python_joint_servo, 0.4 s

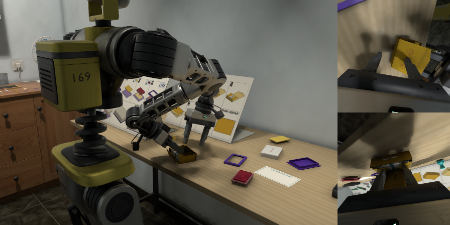R joints 76 -15 -131 108 -141 104 -27, 313 15 43, 73 -20 -65, 26 97 0, 46. L joints 87 3 -116 77 -72 73 -37, 380 -4 56, -28 8 -96, -92 25 29, 64. Torso joints 477. Base. Camera -330 -755 461, 60 76 -27, 78 -62 -1
right.servo_j([1.324, -0.257, -2.284, 1.877, -2.455, 1.823, -0.471])
right.gripper.move(0.046)
left.servo_j([1.512, 0.055, -2.031, 1.340, -1.262, 1.279, -0.642])
left.gripper.move(0.064)
torso.move(0.477)
base.move(0.000, 0.000, 0.000)

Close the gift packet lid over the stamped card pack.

right.servo_j([1.327, -0.234, -2.227, 1.929, -2.409, 1.799, -0.482])
left.servo_j([1.512, 0.056, -2.031, 1.341, -1.262, 1.278, -0.641])
